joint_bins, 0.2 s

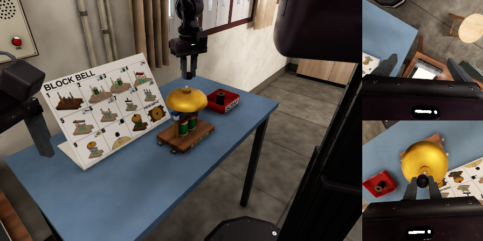R joints 100 42 -114 122 -72 -3 -147, 376 -147 1076, 0 -1 -100, 70 71 0, 24. L joints -32 124 12 100 -60 24 120, 450 443 1157, 0 0 -100, 0 100 0, 110. Torso joints 920. Base. Camera 180 572 1382, 25 -79 -56, -96 -29 0

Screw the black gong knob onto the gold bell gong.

121 123 124 121 134 123 115 33 128 128 128 128 128 128 128 255 128 128 128 128
